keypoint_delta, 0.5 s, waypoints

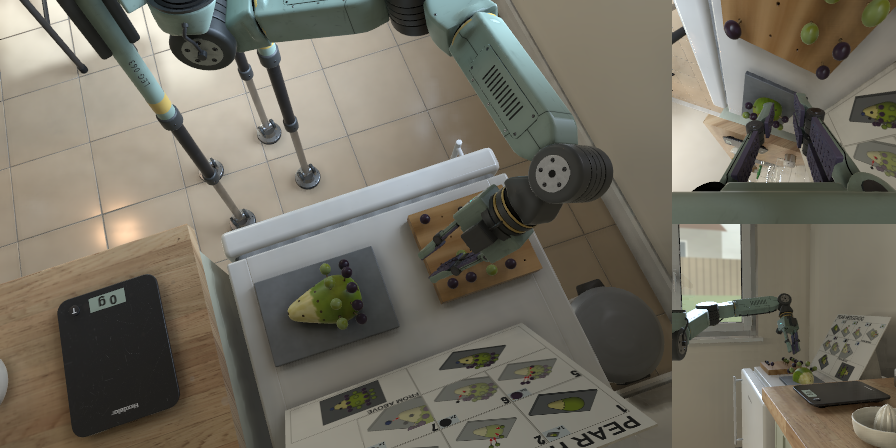R 110 732 190, -52 83 -19, 61 21 -77, 25. Base. Camera 1699, -6 94 32, 100 6 0

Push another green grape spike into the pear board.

R543515510536524534504508516 B500500500
